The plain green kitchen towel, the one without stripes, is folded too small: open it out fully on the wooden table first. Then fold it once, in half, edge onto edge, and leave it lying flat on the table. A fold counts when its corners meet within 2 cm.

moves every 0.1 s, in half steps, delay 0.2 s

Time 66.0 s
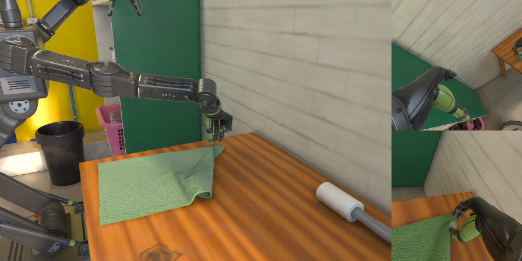C522 R518613499500600500547500588032t515523624i524570625m506570625r490540567l479539560e435555479 L435511579500600500407500463096t515512623i521394624m504394625r487393622l472396602e373489632

R479464451500526500500e465482423
R475478441501530501500t500497500i500503500m500503500
R475482436500534503500
R473482434499534501500t500498500i500502500m500503500
R475482436499534501500
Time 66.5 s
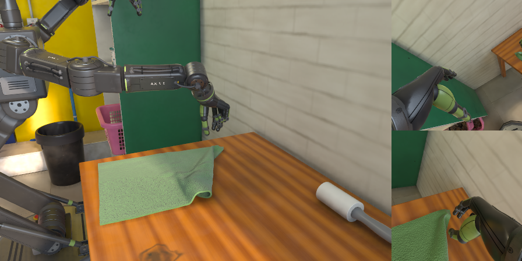C522 R514601489499600500563501578035t515522624i524572625m506572625r490540567l479539560e427550459 L434511579500600500407500463096t515512623i521394624m504394625r487393622l472396602e373489632

R473482434499534501500t500498500i500502500m500502500
R475482436499534501500
R473484434500534503500t500497500i500502500m500502500
R475482433501534501500
R475482433499534501500t500497500i500502500m500502500
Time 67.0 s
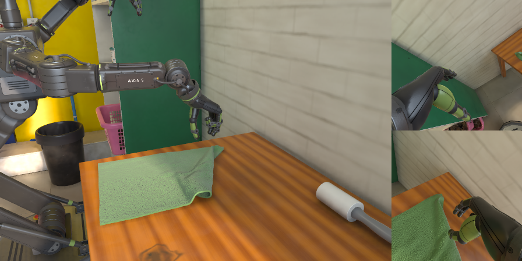C522 R507597470498600499585503553041t515519624i524575625m506575625r490540567l479539560e415546444 L434511579500600500407500463096t515512623i521394624m504394625r487393622l472396602e373489632

R475484436499534501500
R473484437499532501500t500498500i500503500m500502500
R475482436499532501500
R475480436499534501500t501498500i500503500m500503500
R475482436499534501500m500502500
